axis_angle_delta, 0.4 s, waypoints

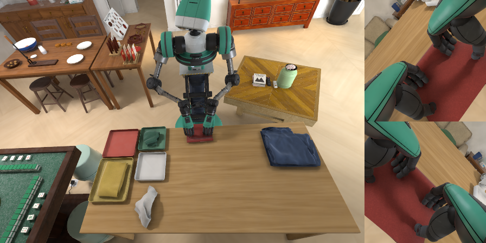R 524 -69 18, 0 0 -100, 97 23 0, 44, tips 15 18 124, 21 76 125, 4 77 125, -12 77 122, -27 79 109. L 526 48 19, 0 0 -100, -95 32 0, 44, tips 15 -17 124, 21 -77 125, 4 -76 125, -12 -77 121, -28 -78 109. Base. Camera 1276 -26 1108, -61 -8 -79, -1 100 -9

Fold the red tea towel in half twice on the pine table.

right position: -0.4 0.0 0.0; rotation: 0.00 0.02 -1.00 0.5; gripper: 4.5; thumb: 0.0 0.0 0.0; middle: 0.0 0.0 0.0; little: 0.0 0.0 0.0
left position: 0.0 0.0 0.0; rotation: 0.00 0.02 -1.00 0.5; gripper: 4.4; thumb: 0.0 0.0 0.0; little: 0.0 0.0 0.0
